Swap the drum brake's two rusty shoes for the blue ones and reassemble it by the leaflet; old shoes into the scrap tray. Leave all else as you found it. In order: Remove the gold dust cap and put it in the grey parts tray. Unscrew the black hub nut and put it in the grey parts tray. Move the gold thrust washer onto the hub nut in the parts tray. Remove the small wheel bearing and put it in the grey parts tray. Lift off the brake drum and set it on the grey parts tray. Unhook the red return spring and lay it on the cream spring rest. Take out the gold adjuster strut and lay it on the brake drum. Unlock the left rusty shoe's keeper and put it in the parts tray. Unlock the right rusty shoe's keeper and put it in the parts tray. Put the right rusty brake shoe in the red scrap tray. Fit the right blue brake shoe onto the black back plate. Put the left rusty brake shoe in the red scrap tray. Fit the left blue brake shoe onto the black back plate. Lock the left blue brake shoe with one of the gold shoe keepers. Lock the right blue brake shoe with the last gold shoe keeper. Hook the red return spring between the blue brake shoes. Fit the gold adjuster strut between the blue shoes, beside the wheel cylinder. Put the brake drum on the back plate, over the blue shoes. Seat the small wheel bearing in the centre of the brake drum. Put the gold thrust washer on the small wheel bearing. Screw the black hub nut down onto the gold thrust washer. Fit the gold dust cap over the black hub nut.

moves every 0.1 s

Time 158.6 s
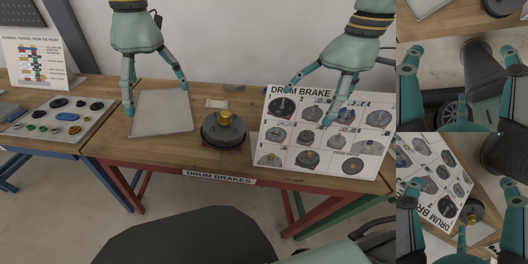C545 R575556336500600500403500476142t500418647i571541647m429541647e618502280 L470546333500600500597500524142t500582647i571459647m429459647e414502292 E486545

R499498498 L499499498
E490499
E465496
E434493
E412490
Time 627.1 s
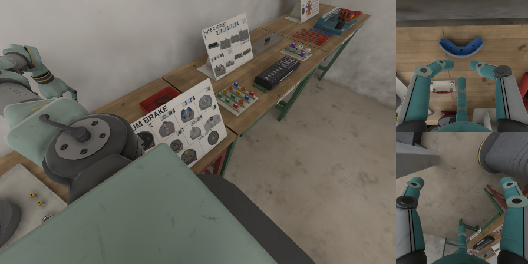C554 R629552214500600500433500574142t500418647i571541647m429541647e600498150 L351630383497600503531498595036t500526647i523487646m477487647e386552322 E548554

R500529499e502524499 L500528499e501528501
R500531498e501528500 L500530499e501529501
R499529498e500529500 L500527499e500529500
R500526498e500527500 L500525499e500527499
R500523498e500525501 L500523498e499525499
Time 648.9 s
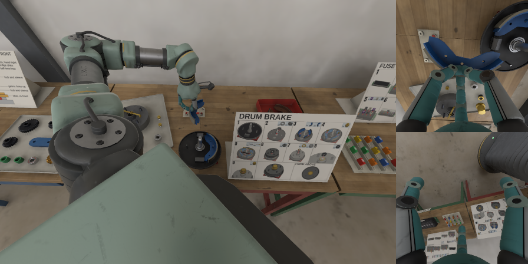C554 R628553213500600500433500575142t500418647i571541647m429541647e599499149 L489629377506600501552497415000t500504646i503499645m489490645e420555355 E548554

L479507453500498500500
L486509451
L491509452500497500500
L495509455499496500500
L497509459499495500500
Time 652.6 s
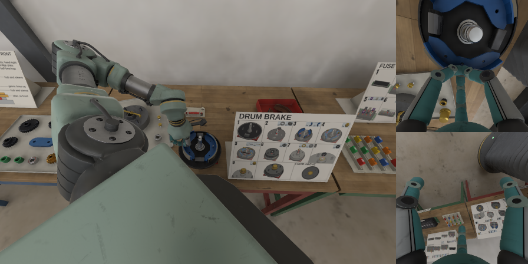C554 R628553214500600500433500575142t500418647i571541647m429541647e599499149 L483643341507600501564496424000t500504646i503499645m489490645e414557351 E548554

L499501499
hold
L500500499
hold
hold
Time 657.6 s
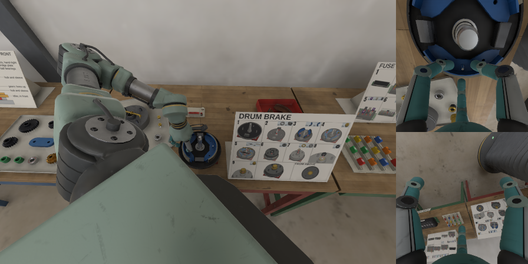C554 R628553214500600500433500575142t500418647i571541647m429541647e599499149 L483648342507600501551497414039t500527646i523487646m475485646e416560352 E548554

Lt500496500i498501500m504504500
Lt500497500m505503500
Lm503502500
L500498499i499501500
L500496499
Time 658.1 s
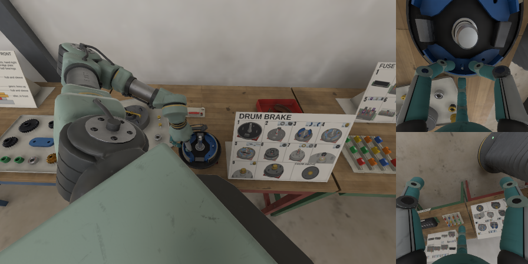C554 R628553214500600500433500575142t500418647i571541647m429541647e599499149 L483648342507600501551497414031t500523646i520488646m480488647e416560352 E548554

L500494499
L499494499
L499495499
hold
L499498499
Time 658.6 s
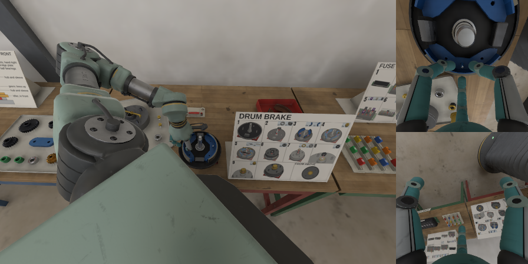C554 R628553214500600500433500575142t500418647i571541647m429541647e599499149 L483646341507600501551497414030t500523646i520489646m480488647e416559352 E548554

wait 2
L498489501500498501500
L495479504500496501500
L487471513500495502500
L479472522500494502500
L472479531499494502500
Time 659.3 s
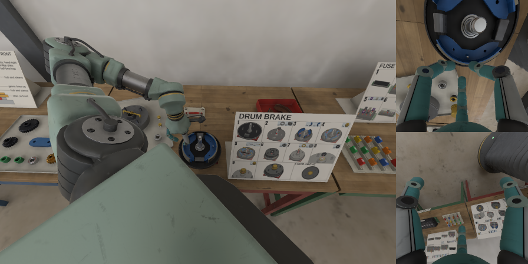C554 R628553214500600500433500575142t500418647i571541647m429541647e599499149 L480638345505600501555498417030t500523646i520489646m480488647e411554349 E548554

L469487537499493502500
L467492541499493502500
L468494541500494502500
L473495534500494502500
L480496525500494502500
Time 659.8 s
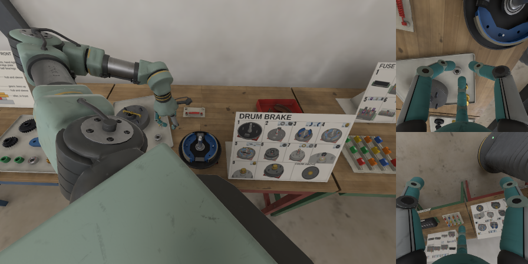C554 R629553214500600500433500575142t500418647i571541647m429541647e599499149 L466634362502600500563499423030t500523646i520489646m480488647e403547343 E548554

L488497514500496502500
hold
hold
hold
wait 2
Lt500503501i503498501m498499501
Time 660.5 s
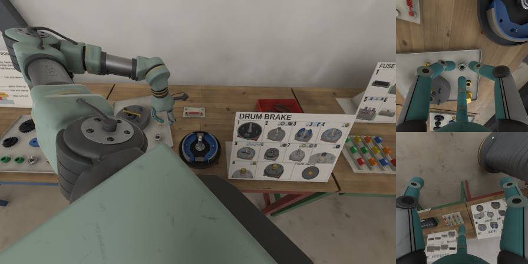C554 R628553214500600500433500575142t500418647i571541647m429541647e599499149 L463634366500600500566500425030t500523646i520489646m480488647e403547343 E548554

Lt500517505i515491505m486492504
Lt500534505i533481505m467481504
Lt500549500i543475500m457475500
Lt500538496i536479495m463479495
Lt500526495m478487495
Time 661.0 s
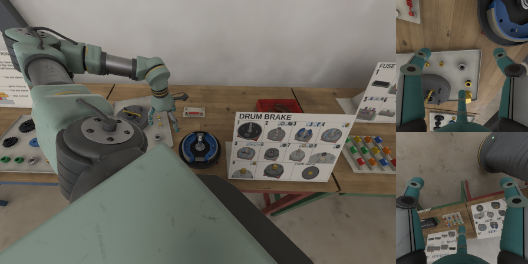C554 R628553214500600500433500575142t500418647i571541647m429541647e599499149 L463634366500600500566500425134t500575649i565462649m435462649e403547343 E548554

Lt500511497
hold
hold
L495502504500498500500t500487500i493504500m507504500
L489505510500496500500i489506500m510506500
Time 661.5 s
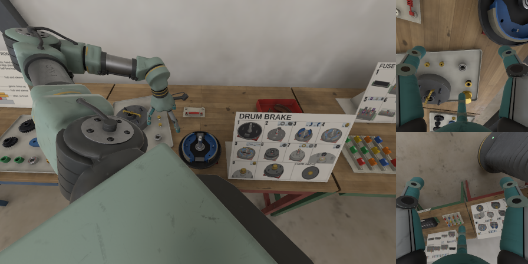C554 R628553214500600500433500575142t500418647i571541647m429541647e599499149 L463634367500600500567500426136t500575648i566462647m433461647e403547343 E548554

L482509518500495500500t500489499i490506500m509506499
L478511523500495500500t500493499i491506499m508505499
Re501500501 L475513526501495500500t500494500i490506500m509505500e499504499
L475514525501495500500t500495500i490506500m510506500
L476517522501495500500t500495500i489506500m510506500
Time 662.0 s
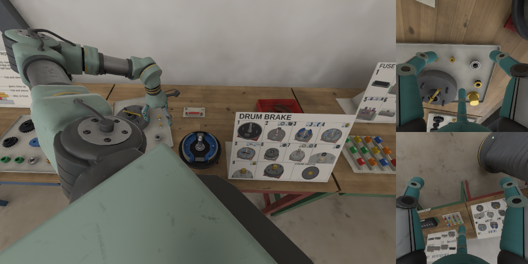C554 R628553214500600500433500575142t500418647i571541647m429541647e599499149 L453640378500600500572500431104t500563647i550471647m448470647e402548342 E548554

L479522518500495500500t500494500i489506500m510506500
L484528513500495500500t500492500i489506500m510506500
L489532509500495500500t500492500i489506495m510506498
L494529505501495500500t500491500i490506491m510506495
L497522502501495500500t500491500i489507487m510506491
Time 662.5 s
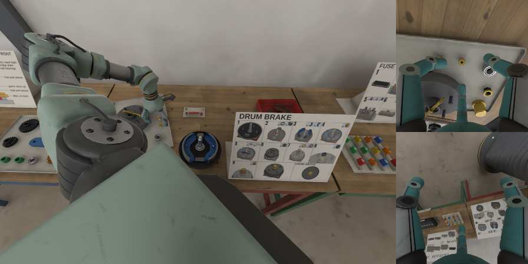C554 R628553214500600500433500575142t500418647i571541647m429541647e599499149 L448653383500600500577500437071t500551647i533481640m464479643e405551345 E548554

L499511500t500491499i490506490m512506488
L499504499t500488493i490505495m510506491
Lt500488489i492505498m509505495
Lt500488488i495503500m508505499
Lt500489492i497502500m505503499
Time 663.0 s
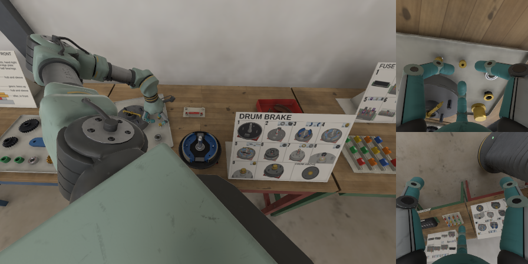C554 R628553214500600500433500575142t500418647i571541647m429541647e599499149 L447655383500600500579500438037t500532635i520489633m479488633e407552346 E548554

Lt500492496
Lt500494499m501501500
Lt500495500
Lt500501501i499500500m501500500
Lt500497500
hold
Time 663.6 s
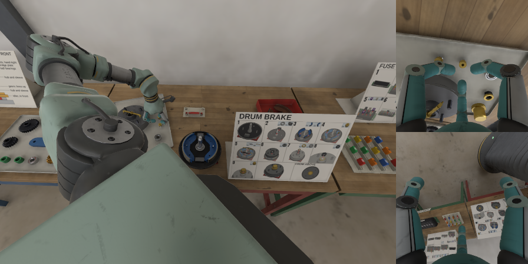C554 R628553214500600500433500575142t500418647i571541647m429541647e599499149 L447655383500600500579500438030t500525633i519489633m481489633e407552346 E548554

L500500499t500498499i498501499m502501499
L500502498t500495497i492505496m508505496
L501505498t500498499i497502499m503502499
L500507498t500494497i494504496m506504496
L500508498t500501502i504498502m496498502
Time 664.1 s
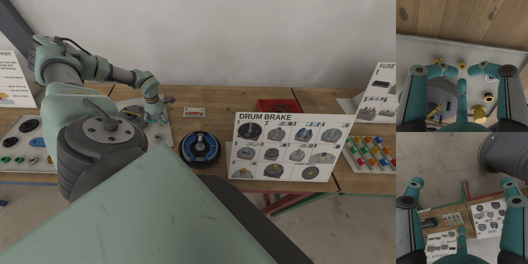C554 R628553214500600500433500575142t500418647i571541647m429541647e599499149 L448657383500600500579500438018t500519631i514492630m486492630e407553347 E548554

L499508498t500502502
L500506498i505497503
hold
L500500499500501500500
hold
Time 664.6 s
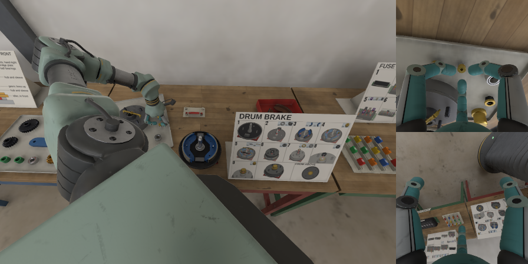C554 R628553214500600500433500575142t500418647i571541647m429541647e599499149 L448660383500600500579500438026t500521633i518490632m482490632e408554347 E548554

hold
hold
L500500499
L500502499
L499504498
L498504498
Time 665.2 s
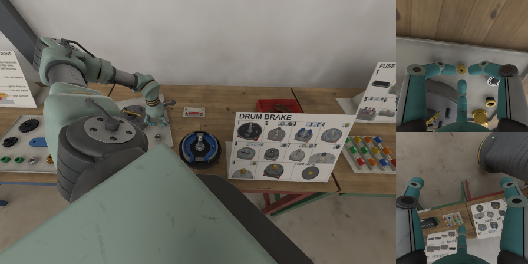C554 R628553214500600500433500575142t500418647i571541647m429541647e599499149 L448661383500600500578500438026t500521633i518490632m482490632e409554348 E548554

L498504499
L499505499
L500504499
hold
hold
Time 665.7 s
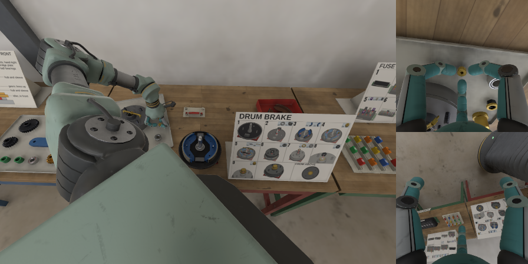C554 R628553214500600500433500575142t500418647i571541647m429541647e599499149 L447663383500600500578500438026t500521633i518490632m482490632e410555348 E548554

hold
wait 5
Lt500494500i496502500m504502500
hold
Lt500495500i496502500m504502500
Lt500496500i496502500m504502500
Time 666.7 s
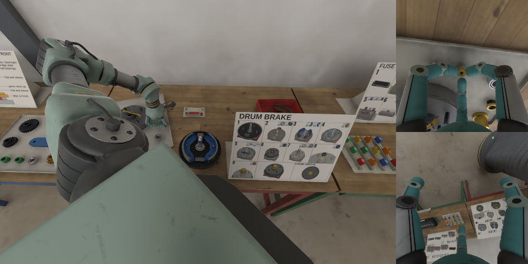C554 R628553214500600500433500575142t500418647i571541647m429541647e599499149 L447663382500600500578500438016t500515633i514492633m486492632e410555348 E548554

Lt500496500i496502500m504502500
Lt500496500i496503500m504502500
Lt500501500i501500500m504503500
L500499498t500497497i495503496m504503496
Lt500493495i490505493m509505493
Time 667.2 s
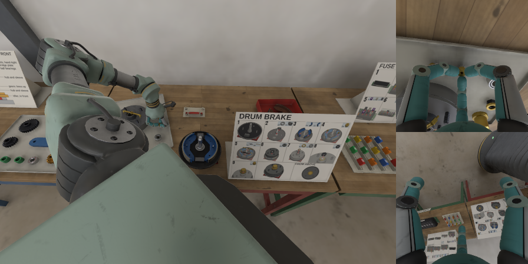C554 R628553214500600500433500575142t500418647i571541647m429541647e599499149 L447663382500600500578500438012t500514633i513493633m488493633e409555348 E548554

Li490505493
hold
Lt500493495i490506493m509505493
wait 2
L499491499500498500500t500492495i489507492
L499481499500496500500m510506493
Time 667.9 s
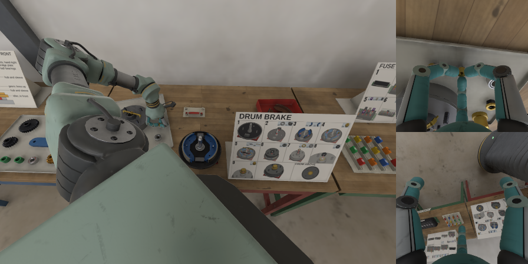C554 R628553214500600500433500575142t500418647i571541647m429541647e599499149 L447663382500600500579500438012t500513633i513493633m488493633e409555348 E548554

L500468499500494500500t500492494m510506492
L502460498500494500500
L508459493500494500500i488507491m511506492
L516464487500494500500t500491494
L525474482500494500500m512506491
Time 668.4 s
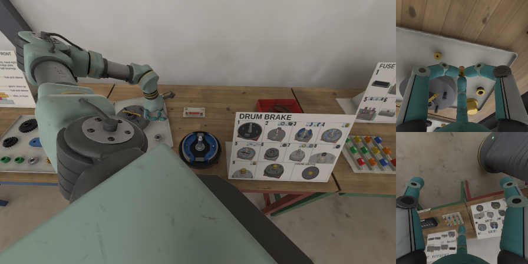C554 R628553214500600500433500575142t500418647i571541647m429541647e599499149 L450648380500600500584500445012t500513633i513493633m488493633e404549344 E548554

L532483479500494500500t500491493i487508490
L535488476500494501500t500490493m512507490
L536490475500494500500
L536491474500494500500
L535491474500494500500
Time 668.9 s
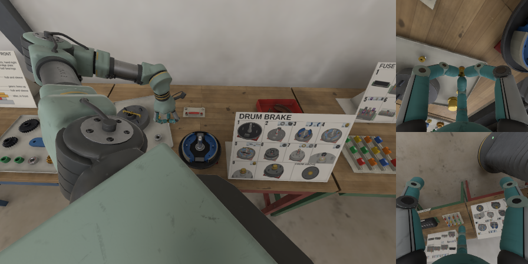C554 R628553214500600500433500575142t500418647i571541647m429541647e599499149 L464642370500600500589500454012t500513633i513493633m488493633e407551346 E548554

L535490473500494500500
L535490474500494500500
L536492473499494500500
L536494473499494500500
L535499473500494500500e529512517
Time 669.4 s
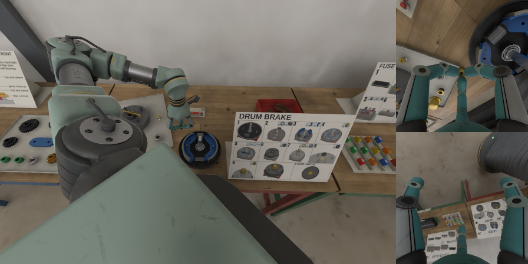C554 R628553214500600500433500575142t500418647i571541647m429541647e599499149 L481639359500600500592500462012t500513633i513493633m488493633e415556352 E548554

L532504475500494500500
L525509481500494500500
L516512487500494500500
L507509493
hold
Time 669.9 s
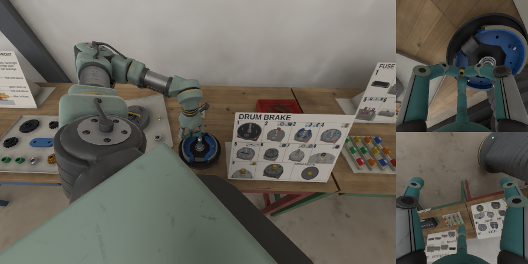C554 R628554213500600500433500575142t500418647i571541647m429541647e599499149 L490643352499600500595501470012t500513633i513493633m488493633e424561357 E548554

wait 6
L499499500
hold
hold
hold
L499500500
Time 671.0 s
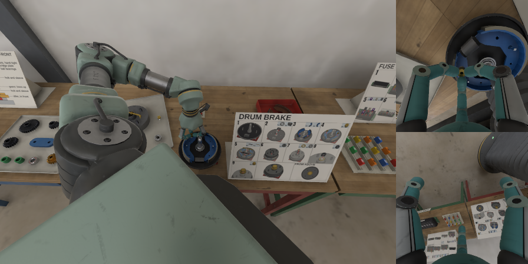C554 R628554214500600500433500575142t500418647i571541647m429541647e599499149 L491644352499600500596500470012t500513633i513493633m488493632e425561357 E548554

L499502500
L499503500
L500504499
L500504499
L500505499
